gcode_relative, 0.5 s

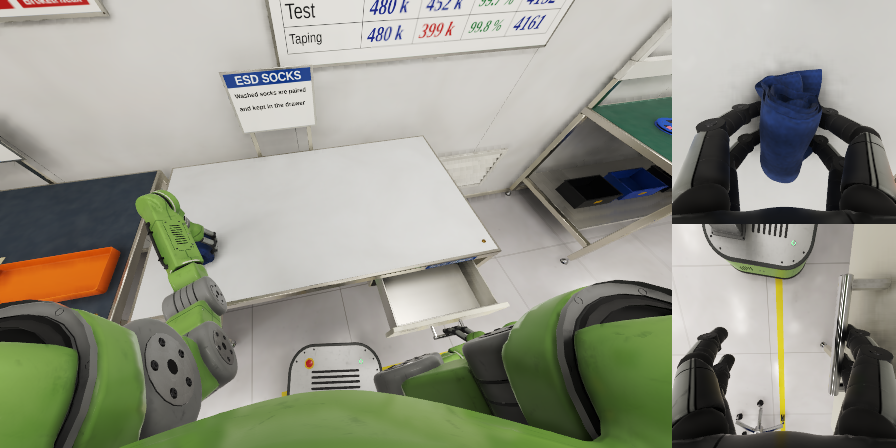R 146 -427 675, -2 18 -98, 98 17 1, 125, tips 18 -71 147, 18 70 147, -18 70 147, -18 -71 147. L 494 466 819, 1 0 -100, -27 96 0, 45, tips 18 34 147, 18 -27 147, -18 -28 147, -18 26 147. Base. Camera 103 -2 1551, 55 -2 -83, -3 -100 0

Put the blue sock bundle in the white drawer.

T1 G91 G1 X-37.1 Y-6.2 Z-0.8 A0.0 B0.0 C0.0 S122.8
T2 G91 G1 X0.0 Y0.0 Z0.0 A0.0 B0.0 C0.0 S4.9
T2 M100 (thumb) 0.0 -13.1 -4.1
T2 M100 (index) 0.0 26.3 -7.8
T2 M100 (middle) 0.0 24.5 -7.7
T2 M100 (ring) 0.0 -26.3 -7.7
